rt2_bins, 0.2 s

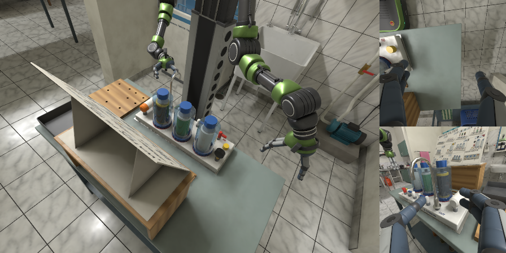R 305 52 162, 72 69 -3, 69 -72 0, 64, tips 0 -41 145, 12 40 147, -12 40 147. L 375 723 208, 0 -1 -100, 11 99 -1, 126, tips 0 75 145, 12 -73 147, -12 -73 147. Base. Camera 888 656 750, -54 -36 -76, -66 74 12

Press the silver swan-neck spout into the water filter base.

0 122 106 130 128 129 138 103 128 125 128 128 131 128 128 130 128 128 128 128 128 128 128 0 128 128 128 128 128 128 128 128 128 128 128 128
